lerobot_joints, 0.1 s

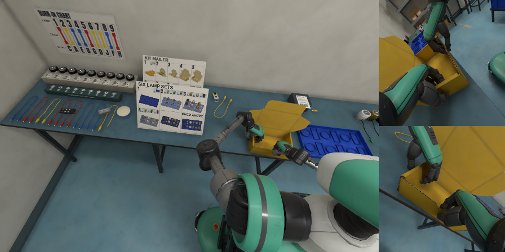R joints 30 39 -58 117 8 -78 63, 437 -92 850, 4 0 -100, 100 0 4, 0, tips 15 42 124, 19 54 125, 4 54 125, -13 54 120, -27 51 109. L joints 57 24 -65 67 92 -64 -65, 512 26 842, 0 -4 -100, 3 100 -4, 27, tips 16 -26 124, 21 -66 125, 4 -70 125, -12 -70 121, -27 -67 109. Torso joints 314. Base. Camera -83 385 1746, 58 4 -82, 13 -99 5
{"right_j1.pos": 29.9, "right_j2.pos": 38.7, "right_j3.pos": -57.5, "right_j4.pos": 117.2, "right_j5.pos": 8.2, "right_j6.pos": -77.6, "right_j7.pos": 63.3, "right_grip.pos": 0, "right_thumb_x.pos": 15.4, "right_thumb_y.pos": 42.0, "right_thumb_z.pos": 124.0, "right_index_x.pos": 19.1, "right_index_y.pos": 54.1, "right_index_z.pos": 125.0, "right_middle_x.pos": 4.0, "right_middle_y.pos": 53.7, "right_middle_z.pos": 124.9, "right_ring_x.pos": -12.6, "right_ring_y.pos": 53.5, "right_ring_z.pos": 120.3, "right_little_x.pos": -26.9, "right_little_y.pos": 51.3, "right_little_z.pos": 109.1, "left_j1.pos": 57.3, "left_j2.pos": 23.8, "left_j3.pos": -65.3, "left_j4.pos": 66.7, "left_j5.pos": 92.1, "left_j6.pos": -63.9, "left_j7.pos": -64.7, "left_grip.pos": 28, "left_thumb_x.pos": 15.6, "left_thumb_y.pos": -26.1, "left_thumb_z.pos": 123.7, "left_index_x.pos": 20.9, "left_index_y.pos": -66.4, "left_index_z.pos": 125.0, "left_middle_x.pos": 3.9, "left_middle_y.pos": -69.6, "left_middle_z.pos": 124.8, "left_ring_x.pos": -12.3, "left_ring_y.pos": -69.9, "left_ring_z.pos": 121.5, "left_little_x.pos": -27.2, "left_little_y.pos": -66.5, "left_little_z.pos": 108.8, "t1.pos": 313.7, "forward.pos": 0.0, "left.pos": 0.0, "turn_left.pos": 0.0}

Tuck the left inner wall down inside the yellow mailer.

{"right_j1.pos": 29.6, "right_j2.pos": 38.7, "right_j3.pos": -57.8, "right_j4.pos": 116.4, "right_j5.pos": 7.9, "right_j6.pos": -77.2, "right_j7.pos": 63.7, "right_grip.pos": 0, "right_thumb_x.pos": 21.9, "right_thumb_y.pos": 73.4, "right_thumb_z.pos": 107.6, "right_index_x.pos": 19.5, "right_index_y.pos": 37.1, "right_index_z.pos": 117.0, "right_middle_x.pos": 4.7, "right_middle_y.pos": 46.3, "right_middle_z.pos": 121.5, "right_ring_x.pos": -11.9, "right_ring_y.pos": 51.1, "right_ring_z.pos": 119.4, "right_little_x.pos": -25.0, "right_little_y.pos": 47.7, "right_little_z.pos": 107.7, "left_j1.pos": 57.5, "left_j2.pos": 23.4, "left_j3.pos": -65.5, "left_j4.pos": 66.2, "left_j5.pos": 91.8, "left_j6.pos": -63.9, "left_j7.pos": -64.6, "left_grip.pos": 10, "left_thumb_x.pos": 15.5, "left_thumb_y.pos": -33.5, "left_thumb_z.pos": 121.7, "left_index_x.pos": 20.9, "left_index_y.pos": -60.9, "left_index_z.pos": 124.0, "left_middle_x.pos": 3.9, "left_middle_y.pos": -66.2, "left_middle_z.pos": 124.3, "left_ring_x.pos": -12.3, "left_ring_y.pos": -69.2, "left_ring_z.pos": 121.5, "left_little_x.pos": -27.2, "left_little_y.pos": -64.0, "left_little_z.pos": 108.8, "t1.pos": 313.4, "forward.pos": 0.1, "left.pos": 0.0, "turn_left.pos": 0.0}
